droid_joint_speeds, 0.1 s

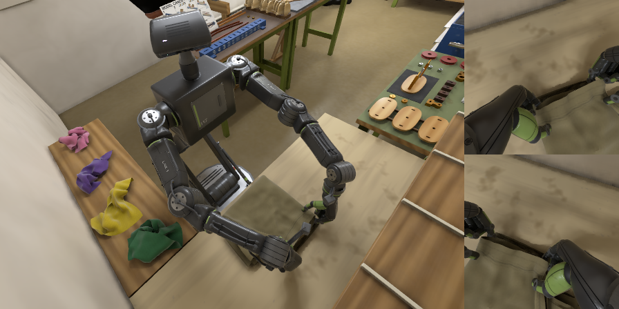R joints 74 21 -63 43 79 -82 31, 612 -156 64, -51 38 -77, 83 -1 -56, 17, tips 15 24 125, 15 70 125, 7 43 74, -10 40 66, -21 39 60. L joints 79 -1 -72 28 82 -77 38, 612 -9 64, -52 -37 -77, -83 1 56, 17, tips 15 -24 125, 15 -69 125, 6 -44 75, -10 -40 66, -21 -39 59. Torso joints 380. Base. Camera 684 -371 864, -49 37 -79, 70 71 -10

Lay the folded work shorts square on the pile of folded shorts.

[0.07, -0.13, 0.03, -0.33, 0.01, 0.05, -0.29, 0.82, 0.000, 0.000, 0.000, 0.000, 0.000, 0.000, 0.000, 0.000, 0.000, 0.000, 0.000, 0.000, 0.000, 0.000, 0.000, 0.04, -0.13, 0.05, -0.31, 0.01, 0.11, -0.20, 0.82, 0.000, 0.000, 0.000, 0.000, 0.000, 0.000, 0.000, 0.000, 0.000, 0.000, 0.000, 0.000, 0.000, 0.000, 0.000, 0.000, 0.000, 0.000, 0.00]
